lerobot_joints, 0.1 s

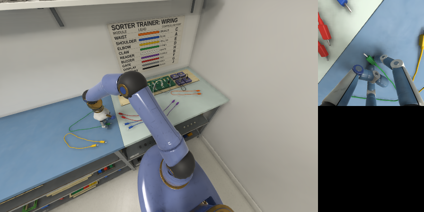R joints -14 41 25 88 -16 54 -60, 503 275 15, -2 4 -100, -22 97 4, 26, tips 0 28 102, 15 9 147, -15 9 146. Torso joints 454. Base. Camera 9 121 654, 57 -28 -77, -44 -90 0
{"j1.pos": -13.7, "j2.pos": 41.3, "j3.pos": 24.5, "j4.pos": 88.3, "j5.pos": -16.4, "j6.pos": 53.9, "j7.pos": -60.3, "grip.pos": 18, "thumb_x.pos": 0.0, "thumb_y.pos": 28.5, "thumb_z.pos": 102.5, "index_x.pos": 14.7, "index_y.pos": 9.3, "index_z.pos": 146.9, "middle_x.pos": -14.9, "middle_y.pos": 9.0, "middle_z.pos": 146.4, "t1.pos": 454.3, "forward.pos": 0.0, "left.pos": 0.0, "turn_left.pos": 0.0}

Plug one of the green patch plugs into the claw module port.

{"j1.pos": -11.7, "j2.pos": 40.9, "j3.pos": 25.6, "j4.pos": 89.7, "j5.pos": -15.2, "j6.pos": 51.8, "j7.pos": -62.0, "grip.pos": 19, "thumb_x.pos": 0.0, "thumb_y.pos": 28.8, "thumb_z.pos": 102.2, "index_x.pos": 15.4, "index_y.pos": 9.8, "index_z.pos": 147.7, "middle_x.pos": -15.0, "middle_y.pos": 9.1, "middle_z.pos": 146.4, "t1.pos": 454.3, "forward.pos": 0.0, "left.pos": 0.0, "turn_left.pos": 0.0}
